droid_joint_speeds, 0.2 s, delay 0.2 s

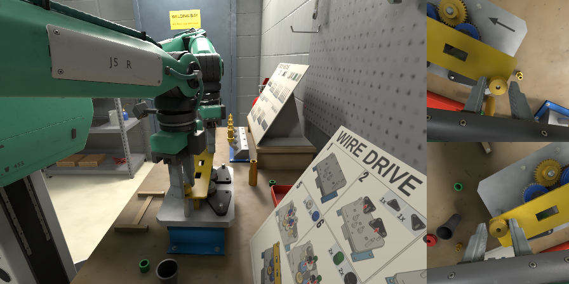R joints 104 25 -103 106 101 -80 -97, 528 -44 148, 0 1 -100, 8 100 1, 33. L joints 111 41 -111 115 -79 78 97, 517 167 149, 0 0 -100, -46 89 0, 33. Torso joints 569. Base. Camera 693 -382 379, -27 90 -36, 96 27 -4

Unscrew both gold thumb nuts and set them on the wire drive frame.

[0.12, -0.03, -0.16, 0.02, 0.06, 0.14, 2.26, 0.70, -0.14, 0.04, 0.15, 0.02, -0.08, 0.09, -2.23, 0.70, 0.006, 0.000, 0.000, 0.00]
